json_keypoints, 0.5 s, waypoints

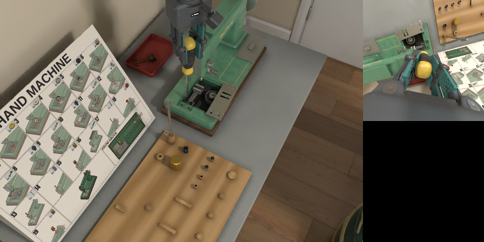R 901 9 231, 0 1 -100, 71 70 1, 27. Base. Camera 727 605 840, 17 -54 -82, -96 -29 -1
{"arm": {"points": [901.0, 7.5, 351.5, 884.1, -7.9, 231.3, 917.9, 25.2, 231.6]}, "base": [0.0, 0.0, 0.000]}

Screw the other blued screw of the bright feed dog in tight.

{"arm": {"points": [901.2, 7.4, 349.4, 891.0, 8.4, 229.5, 911.0, 8.9, 229.4]}, "base": [0.0, 0.1, -0.001]}
